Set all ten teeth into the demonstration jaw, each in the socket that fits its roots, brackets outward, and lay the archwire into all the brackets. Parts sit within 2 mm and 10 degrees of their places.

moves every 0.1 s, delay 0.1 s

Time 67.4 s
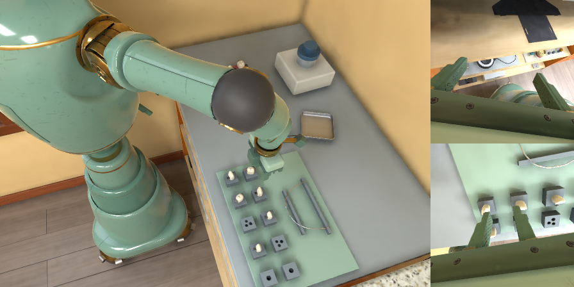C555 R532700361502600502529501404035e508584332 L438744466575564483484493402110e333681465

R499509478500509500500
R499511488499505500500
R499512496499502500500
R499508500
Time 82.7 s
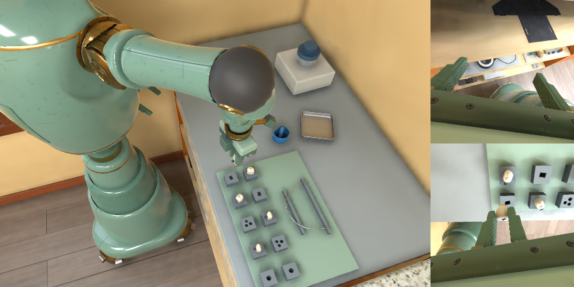C555 R516692375501600501548501412020e509579336 L438745466575564483484493402110e333681465

R522492538
R520496544500501500500e515540499
R515498548
R507499549
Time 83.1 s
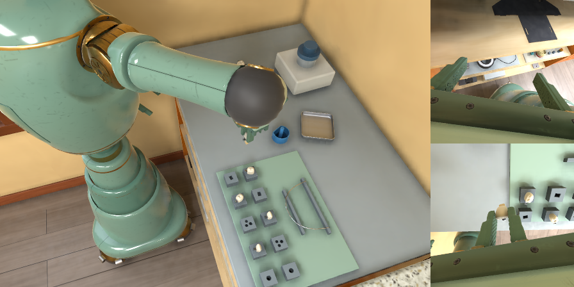C555 R524690394500600501547501412020e515595336 L438744466575564483484493402110e333681465

R500499547501501499500e502599503
R495500548e499596520
R492501552500500499500
R490501553
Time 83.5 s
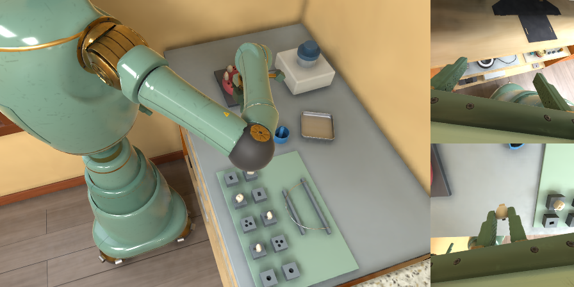C555 R522690415500600502546501411020e515634344 L438744466575564483484493402110e333681465

R490501552
R490500550
R489501549
R490502550e500519552
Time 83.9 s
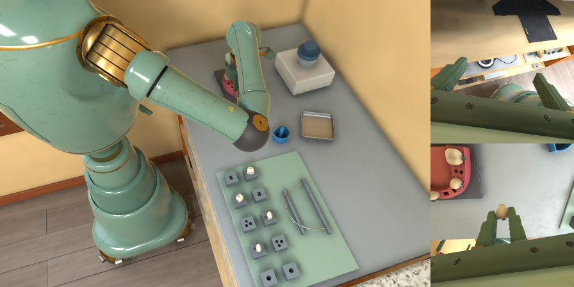C555 R517690437501600501546501411020e518647367 L438744466575564483484493402110e333681465

R491502551501501499500
R491504546
R491506540
R492509532
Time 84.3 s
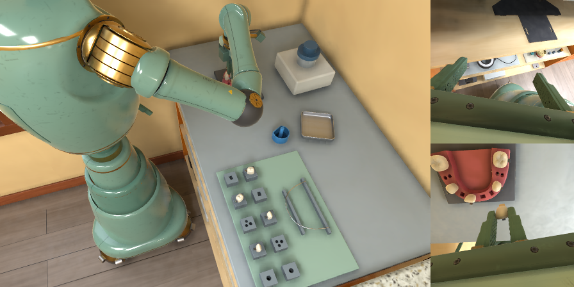C555 R513692457501600501545500411020e516652388 L438745466575564483484493402110e333681465

R495513523e488512522
R498517513
R500518504
R502513499
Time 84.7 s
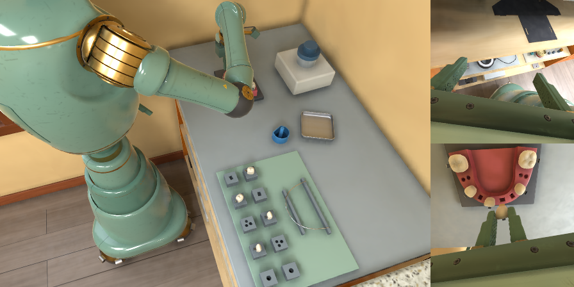C555 R512699464501600501545501411020e511657394 L438745466575564483484493402110e333681465

R501508498
R501504499
hold
hold
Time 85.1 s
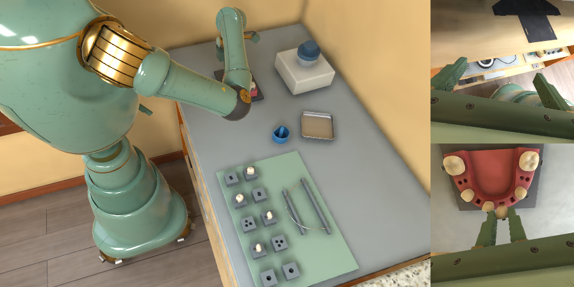C555 R512701464501600502545501411020e510658393 L438744466575564483484493402110e333681465

hold
R499501500
R499503500
R499505500
R500505500
R500505500
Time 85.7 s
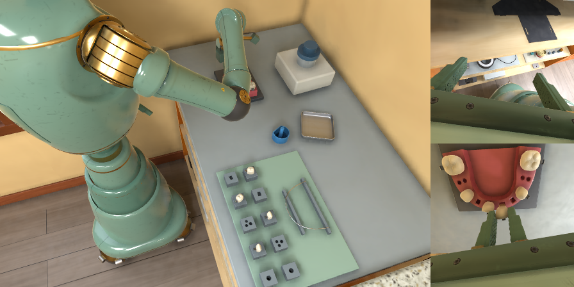C555 R512703464501600502545501411020e510659394 L438745466575564483484493402110e333681465

R500504500
R500502500
R500501499
hold
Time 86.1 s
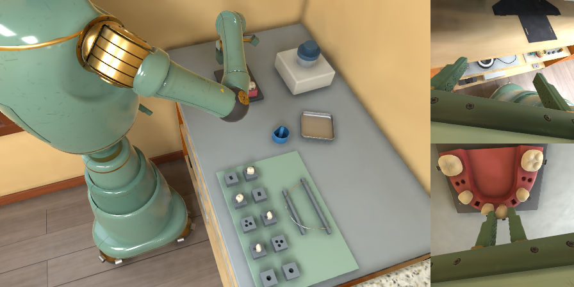C555 R512704464501600502545501411020e509659393 L438745466575564483484493402110e333681465

R500500500
hold
hold
R500500500500500500514
R500500500500500500506
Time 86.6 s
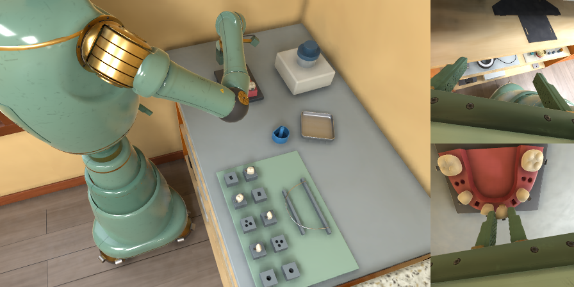C555 R512705464501600502545501411034e509659393 L438745466575564483484493402110e333681465

hold
hold
hold
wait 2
R500494499
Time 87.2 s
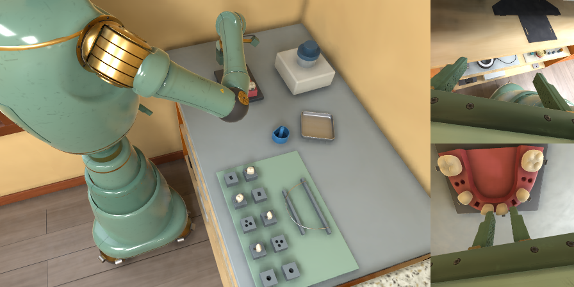C555 R512705464501600502545501411026e509659393 L438745466575564483484493402110e333681465

R500489496500500500504
R502488488500501500500
R504490479
R507492467500502500500e507495469
